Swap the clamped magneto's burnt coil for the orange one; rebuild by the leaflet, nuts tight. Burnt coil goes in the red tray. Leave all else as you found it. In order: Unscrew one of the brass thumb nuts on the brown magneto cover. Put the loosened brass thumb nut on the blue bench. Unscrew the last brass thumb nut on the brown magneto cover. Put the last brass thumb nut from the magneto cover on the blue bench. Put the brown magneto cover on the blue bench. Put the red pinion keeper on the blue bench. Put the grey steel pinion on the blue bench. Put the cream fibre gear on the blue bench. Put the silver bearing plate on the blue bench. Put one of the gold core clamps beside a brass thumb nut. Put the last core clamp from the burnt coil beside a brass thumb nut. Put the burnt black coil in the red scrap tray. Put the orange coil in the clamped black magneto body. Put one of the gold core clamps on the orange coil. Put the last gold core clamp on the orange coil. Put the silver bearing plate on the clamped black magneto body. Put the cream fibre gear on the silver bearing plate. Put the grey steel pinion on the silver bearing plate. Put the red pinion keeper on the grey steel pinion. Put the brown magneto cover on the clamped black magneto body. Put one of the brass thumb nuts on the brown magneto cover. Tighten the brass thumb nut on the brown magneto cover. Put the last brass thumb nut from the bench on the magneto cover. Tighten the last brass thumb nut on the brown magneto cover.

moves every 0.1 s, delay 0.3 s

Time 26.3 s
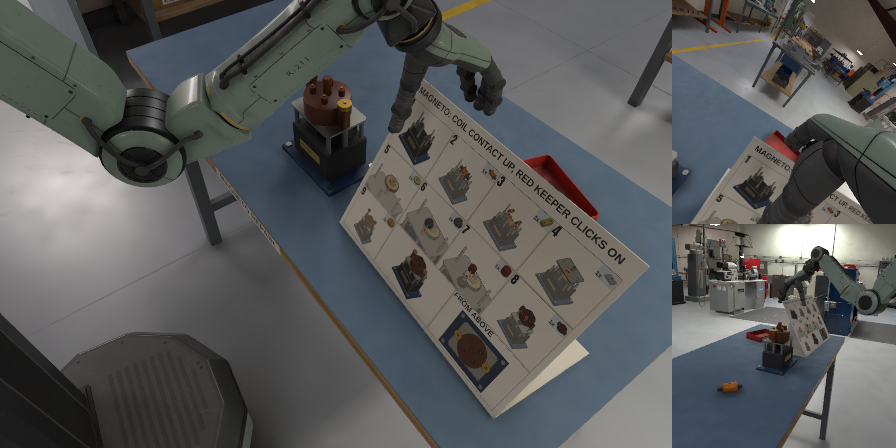C551 R537620403500600500589500545115t519487648i527625649m505626650r484626645e440608374

hold
R500497500
R500492500e500492500
R500484500e499483500
R500478500e500478500
R499474500e502477500
R499475500e502478500
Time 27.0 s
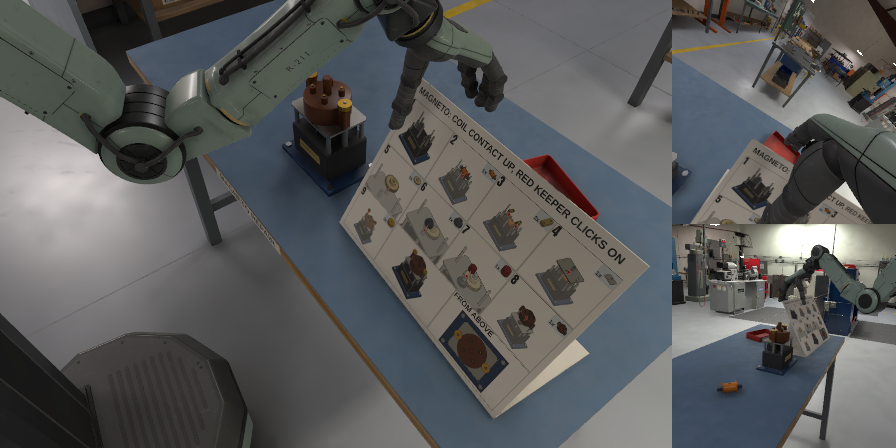C551 R537617403500600500589500545115t519487648i527625649m505626650r484626645e440606374

R500477500e501479500
R501479500e501480500
R500482500e500481500
R500482500e499481500
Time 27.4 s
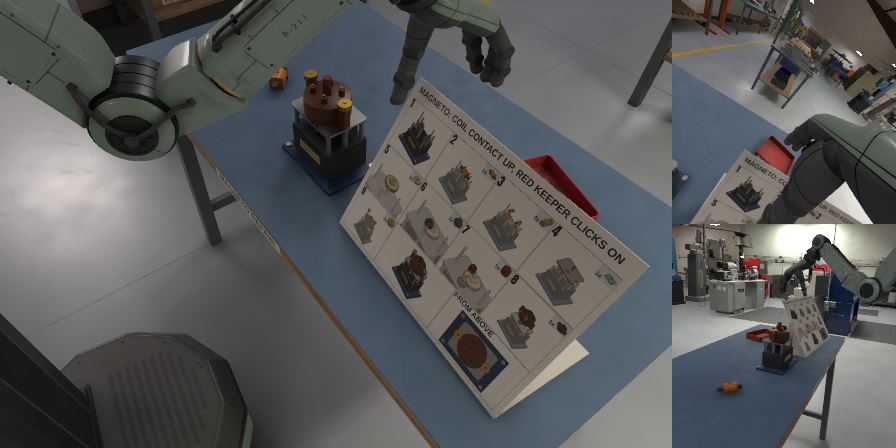C551 R537606403500600500589500545115t519487648i527625649m505626650r484626645e440596374

R500482500e499480500
R500486500e497481500
R500494500
hold
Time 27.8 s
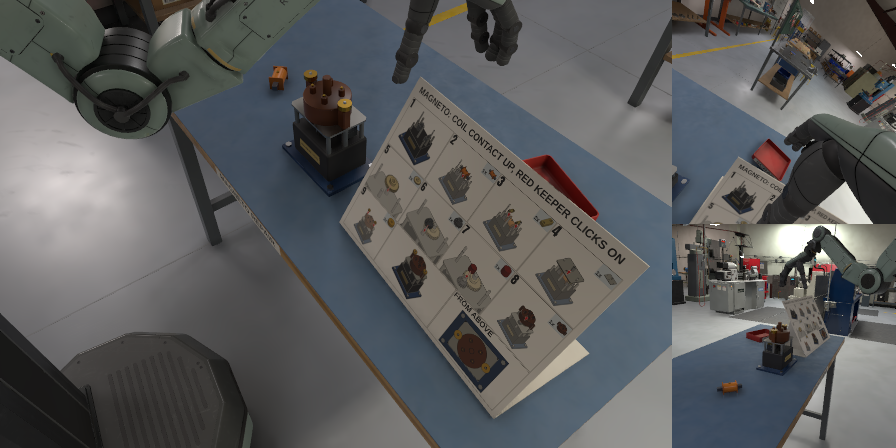C551 R537599403500600500589500545115t519487648i527625649m505626650r484626645e440587374

hold
hold
hold
hold
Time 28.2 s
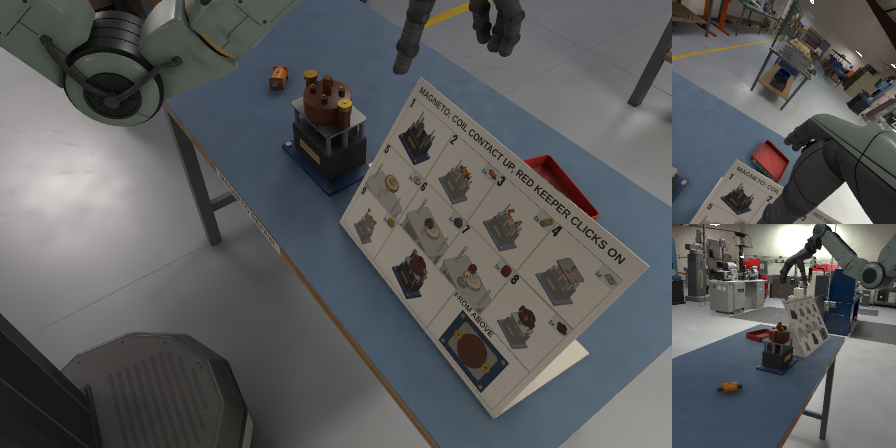C551 R537595403500600500589500545115t519487648i527625649m505626650r484626645e440583374

Rr500499500
Ri501500500m501500500r500479501
Ri503500500m502500500r500444487
Rm503500500r502428452
Rr503452441
Rr502482456
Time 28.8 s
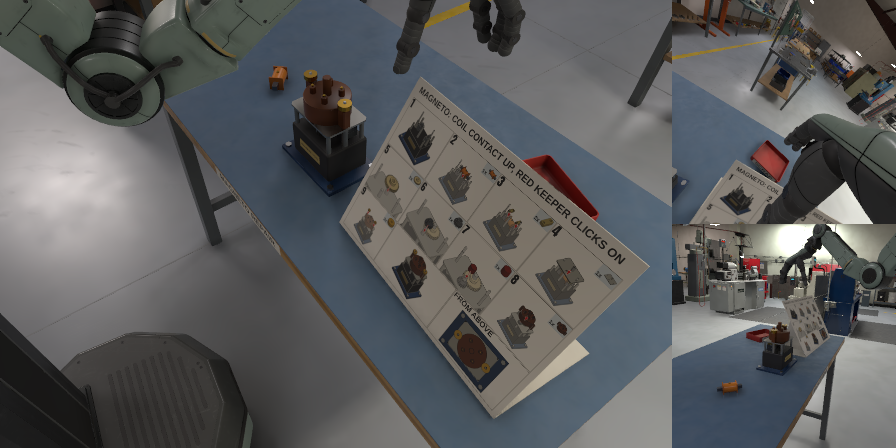C551 R537595403500600500589500545115t519487648i527625649m505626650r484625646e440583374

hold
Rr500499492
R499500501t500501500i500496501m500499500
R492500508500501500500t500505501i500493501m500495500
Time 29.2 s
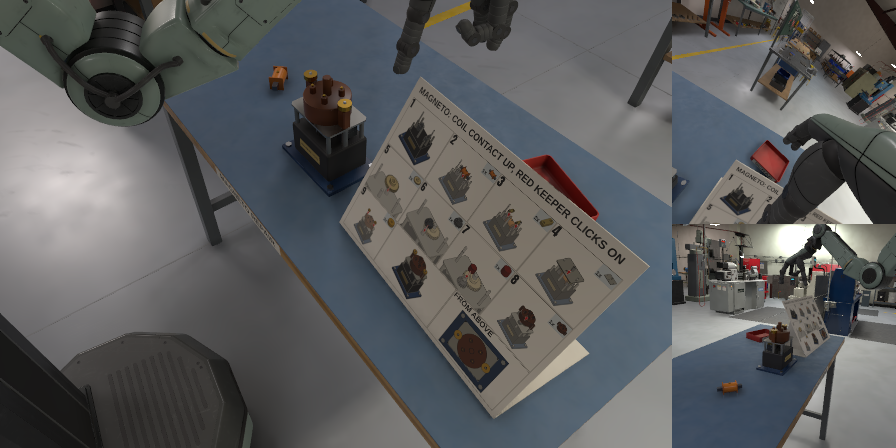C551 R537595403500600500589500545115t519487647i530625649m508626650r486549593e440583374

R482500517500503500500t500508501i500490500m500492500
R473502527500505500500t500509501i501490500m500490500
R468504533500507500500t500510500i501490500m500490500
R465508535500508500500t500510500i500490500m500489500
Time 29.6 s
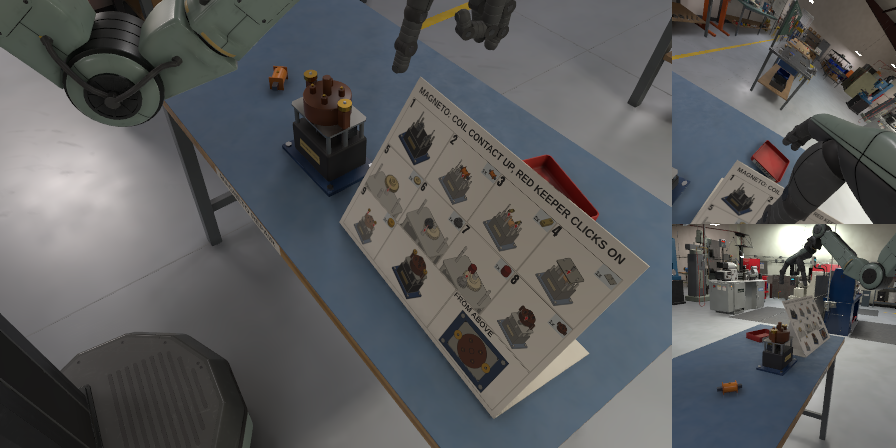C551 R537595404500600500589500545115t519488648i530622650m508625650r486548581e439583375

R466512535500508500500t500511500i500490500m500489500
R468517533500509501500t500511500i500490500m500489500
R470522530500510501500t500511500i500490500m500490500
R474527525500510500500t500510500i500495500m500490500
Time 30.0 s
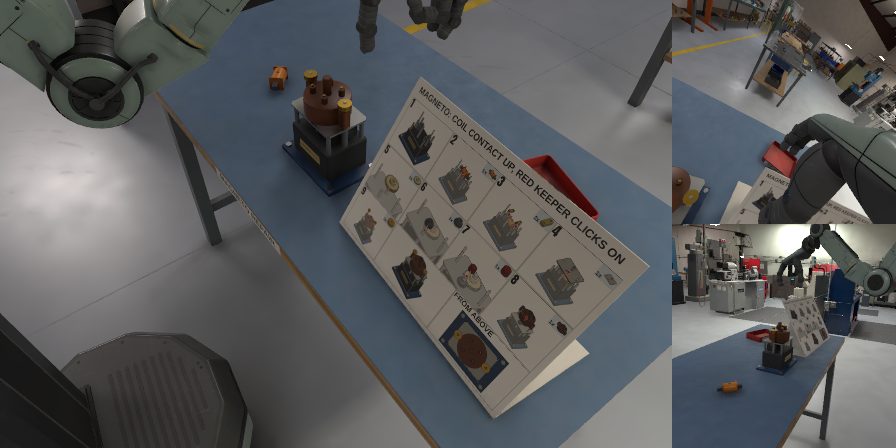C551 R522597418501600500594499535087t520502649i531607650m508610650r486548580e428589381

R480531520500510500500t500503500i500496500m500495500
R487532514500509501500t500502500m500496500
R493530508500507500500t500503500i500498500
R496526503500505500500t500508499i500496499m500496499r500501498
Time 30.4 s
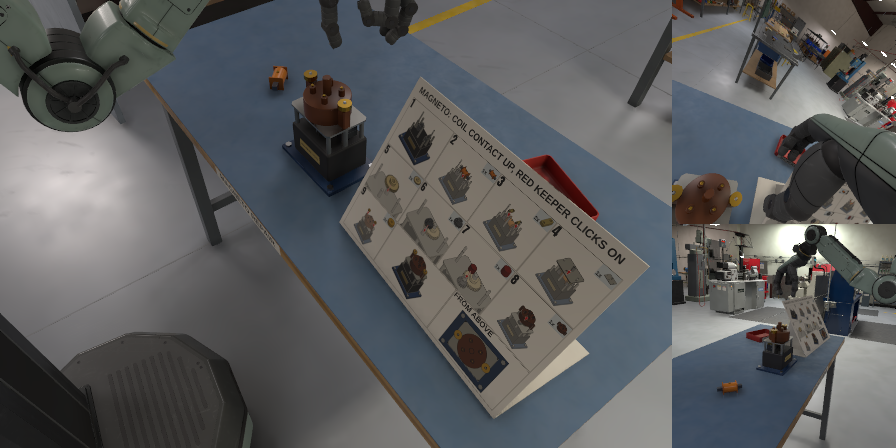C551 R510605430500600500597500523064t520514649i531596650m508598650r486548580e416593384

R498521501500504500500t499500500i500499500m500499500r500500499
R500513501t500499500
R500508500t500498500
R500504500m500501500
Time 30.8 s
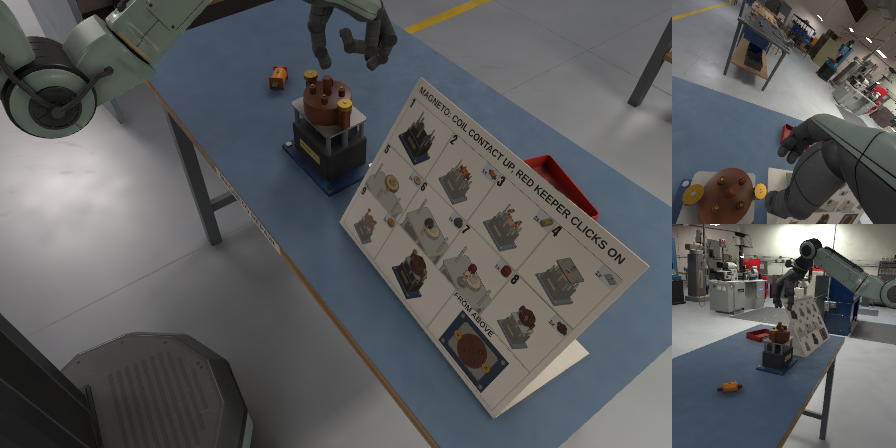C551 R505620436500600500600500509053t520520649i531592650m508592650r486548580e409595384

hold
R500500500
hold
hold
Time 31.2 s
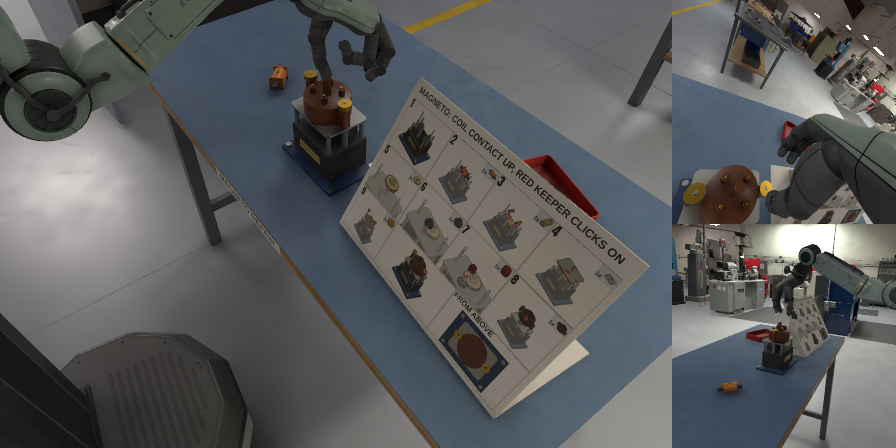C551 R505624436500600500600500507054t519519648i531592650m508592650r486548579e408596383

hold
R500501500
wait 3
R500499499
R500499498500501500500 B500500501
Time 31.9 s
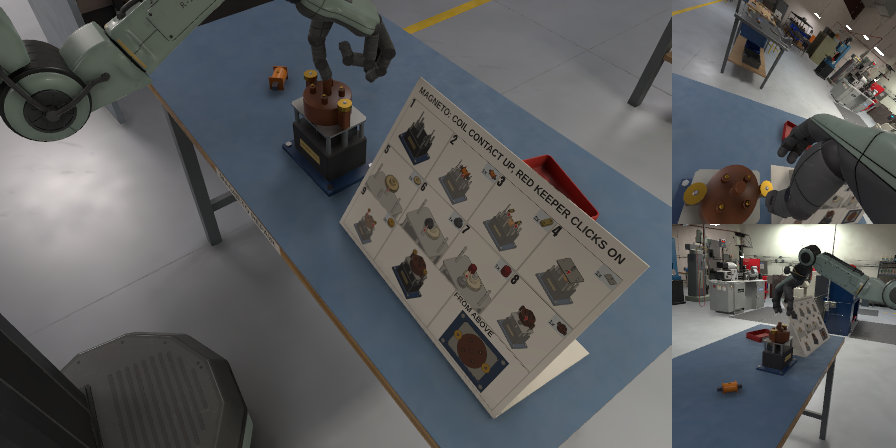C551 R505625436500600500600500507054t519519648i531592650m508593650r486548579e408596383

B501500502
R500500499 B501500503
R500501498 B501500504
R500500497 B501500505
R500500496500501500500 B502500506
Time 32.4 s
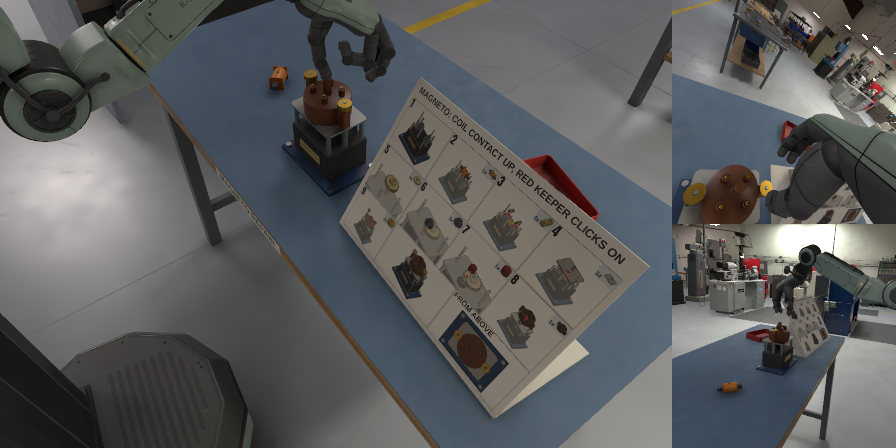C551 R505624436500600500600500507054t519519648i531592650m508593650r486548579e408596383

R500500494 B502500507
R501500493500501500500 B502500508
R502499493 B503500509
R502499492500502500500 B503500510
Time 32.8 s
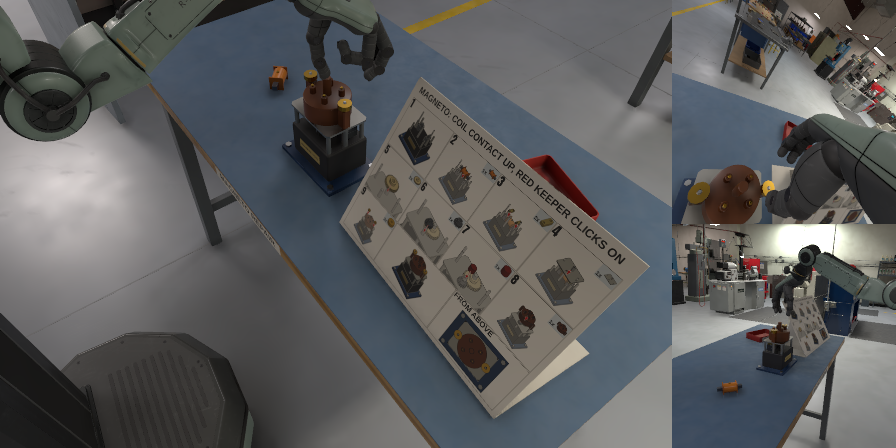C551 R504624437500600500600500508054t519519648i531592650m508593650r486548579e408596384

R502500490 B503500511
R502500489500502500500 B503500512
R502500488500502500500 B504500513
R503501487500502500500 B504500513
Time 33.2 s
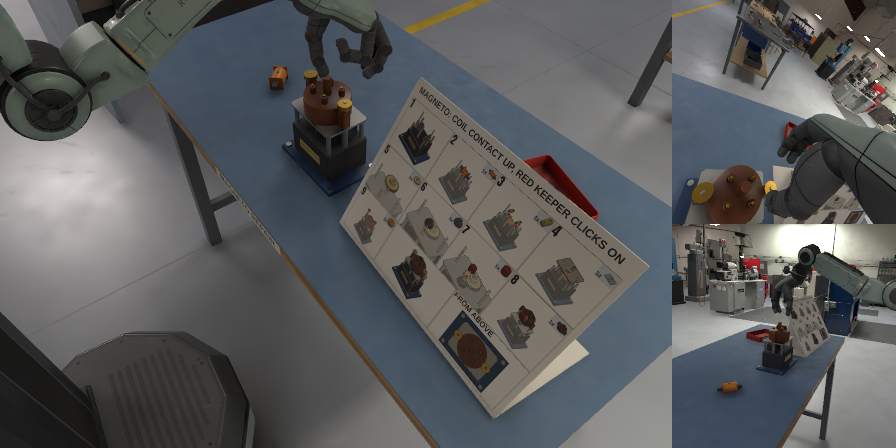C551 R504624438500600500600500508054t519519648i531592650m508593650r486548579e408596384

R504501486500503500500 B504500514
R504500485500503500500 B505500515
R503499484500503500500 B505500516
R504500484500503500500 B505500517
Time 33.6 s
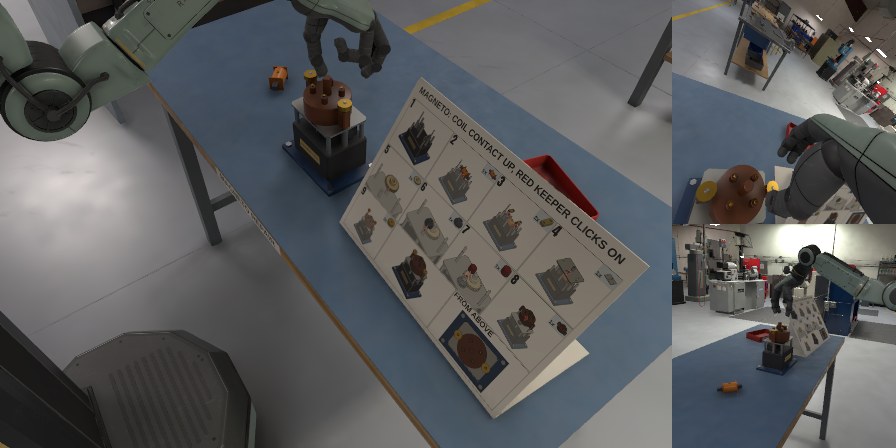C551 R503625439500600500600500509054t519519648i531592650m508593650r486548579e407597385

R504500483499503500500 B505500518
R504500481499503500500 B505500518
R504500481500503500500 B506500518
R505500480500504500500 B506500519
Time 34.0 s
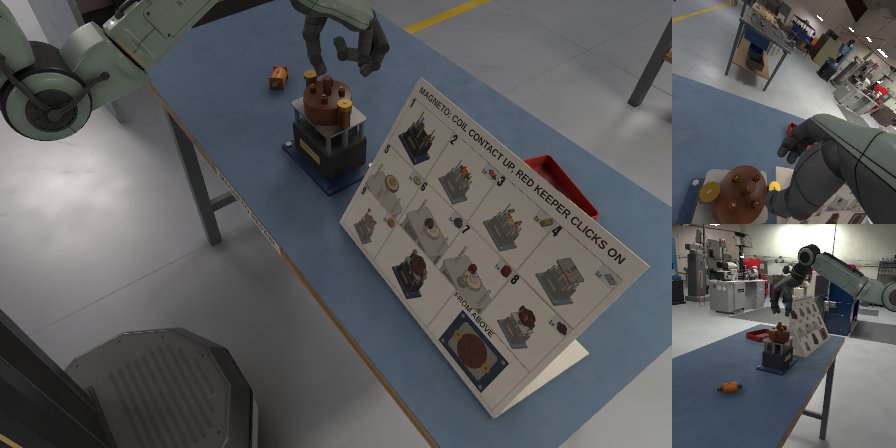C551 R503624440500600501600500510054t519519648i531592650m508593650r486548579e407597386

R506500480500504500500 B506500520
R506500479500504500500 B506500521
R505500479499504500500 B506500521
R505500478499504500500 B506500522
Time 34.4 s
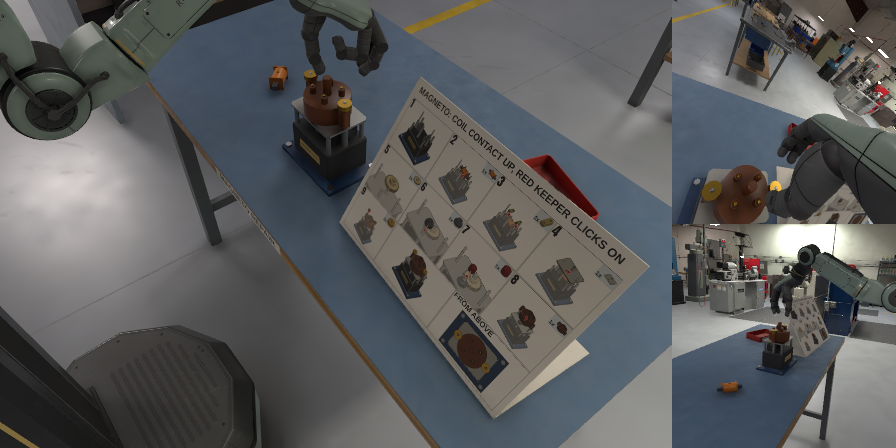C551 R502624440500600500599500510054t519519648i531592650m508593650r486548579e407598387

R506500477500504500500 B507500522
R506500476500504500500 B507500523
R507500476500504500500 B507500523
R507500476499505500500 B507500523
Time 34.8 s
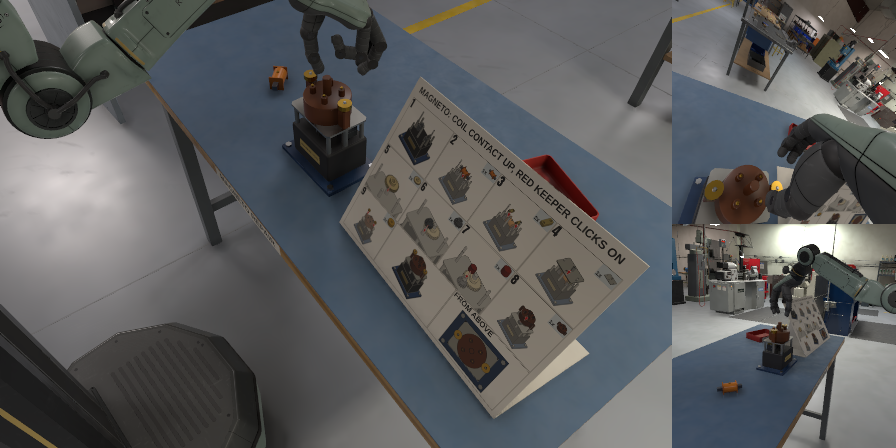C551 R502624441500600500599500511054t519519648i531592650m508593650r486548579e406598388

R506500475499505500500 B507500523
R506500475500504500500 B507500524
R507500475500504499500 B507500524
R508500474499505499500 B507500525
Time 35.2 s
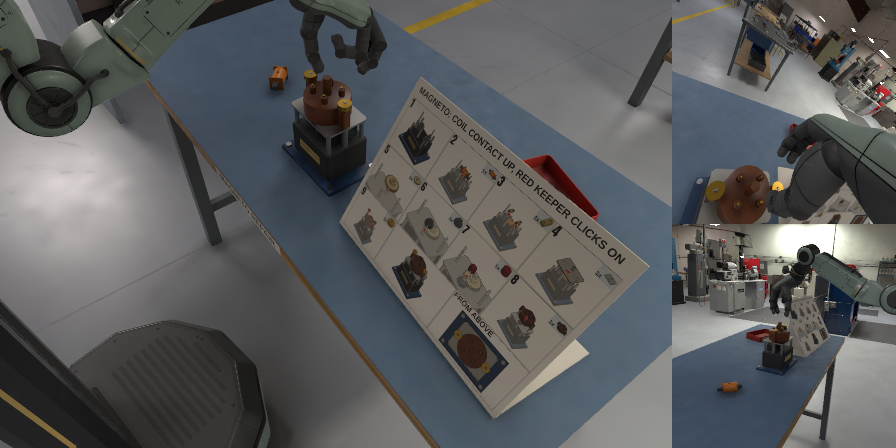C551 R502624441500600500599500511054t519519648i531592650m508593650r486548579e405599389

R507500474499505500500 B507500525
R507500474500505500500 B507500525
R507500473500505500500 B507500524
R508500473500505500500 B508500524
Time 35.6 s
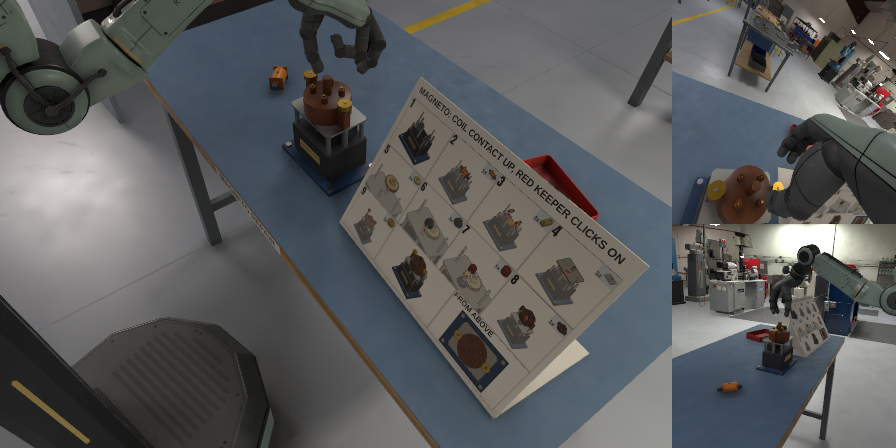C551 R502624441500600500599500512054t519519648i531592650m508593650r486548579e404599391

R508500473499505500500 B508500525
R507500474499505500500 B507500525
R507500475499505500500 B507500524
R507500473500505500500 B507500524
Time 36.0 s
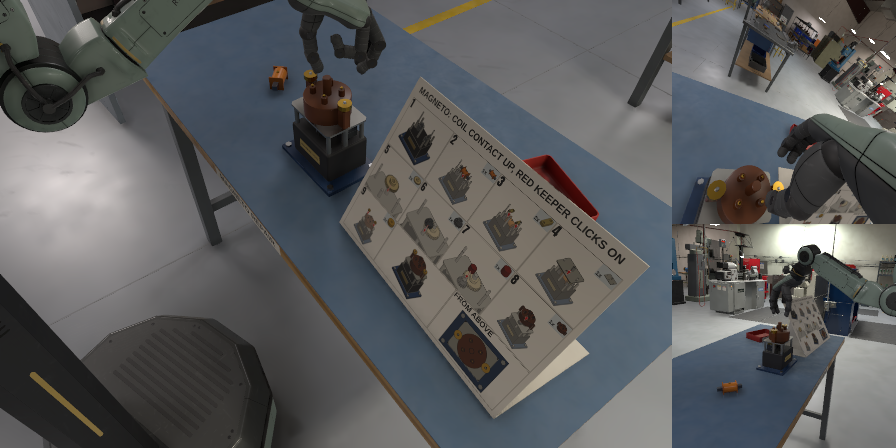C551 R502624441500600501599500512054t519519648i531592650m508593650r486548579e403600393

R508500473500505500500 B507500524
R508500474499505500500 B507500524
R507500475499504500500 B507500524
R507500475500504499500 B507500523
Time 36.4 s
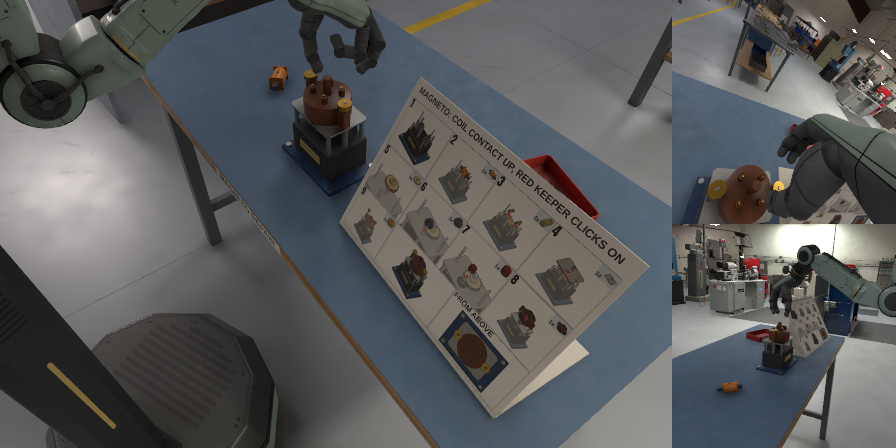C551 R501625441500600501599500512054t519519648i531592650m508593650r486548579e402600395

R507499475500505499500 B507500523
R507500475499505500500 B507500523
R507500476499505500500 B507500522
R507500476500505500500 B506500521
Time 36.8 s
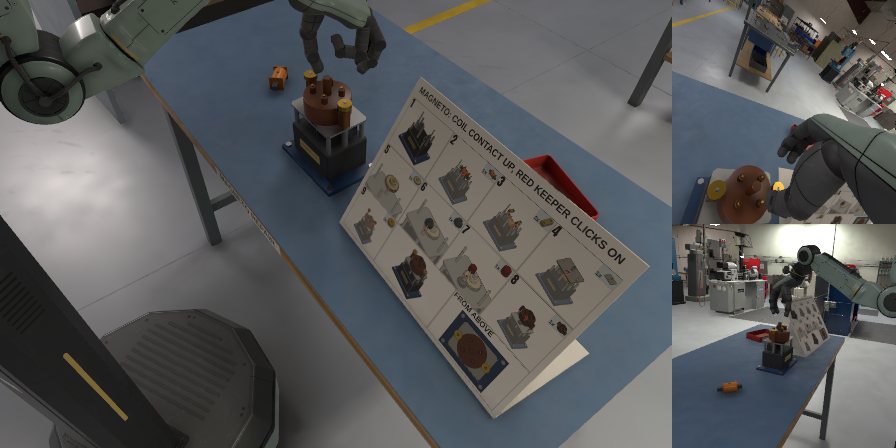C551 R502624441500600501599500512054t519519648i531592650m508593650r486548579e401600397

R507500476500504500500 B506500521
R507500477499504500500 B506500520
R507500478499504500500 B506500520
R506500479500504500500 B506500519
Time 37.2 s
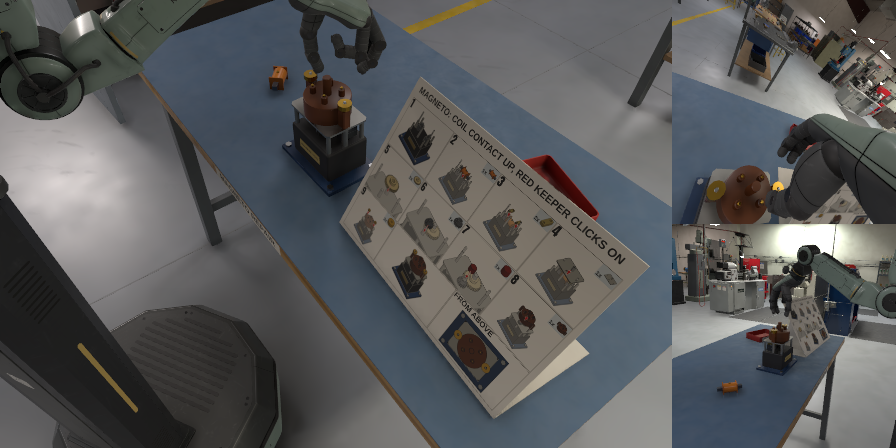C551 R502624441500600501599500512054t519519648i531592650m508593650r486548579e400600400

R506500479500504500500 B506500519
R506500480499504500500 B505500518
R506499480499504499500 B505500517
R506499480500504499500 B505500516
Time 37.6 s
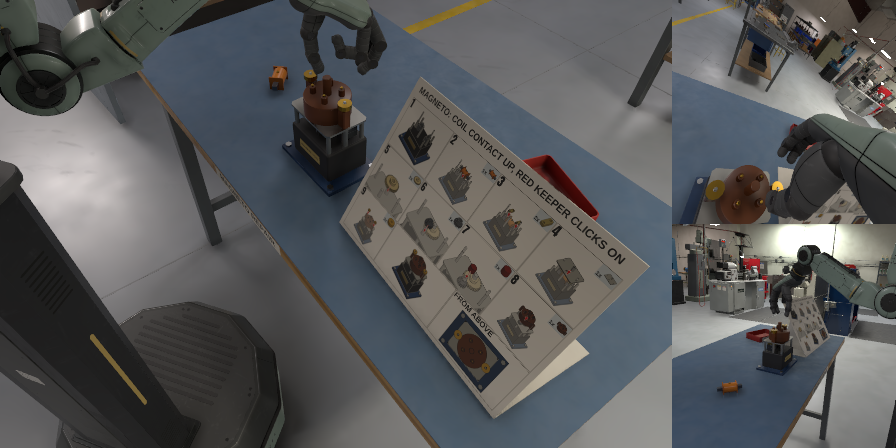C551 R502625441499600501599500512054t519519648i531592650m508593650r486548579e399600402

R505500482500503500500 B505500516
R505500483499503500500 B505500515
R505500484499503500500 B504500514
R505500484500503500500 B504500513
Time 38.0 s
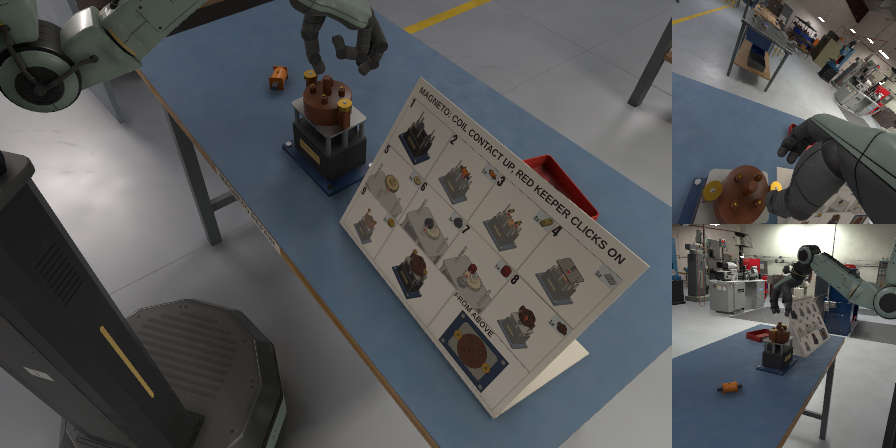C551 R502624440500600501599500511054t519519648i531592650m508593650r486548579e398600404

R504500485500503500500 B504500512
R504500486500503500500 B503500511
R504500488500503500500 B503500510
R504500488 B503500509
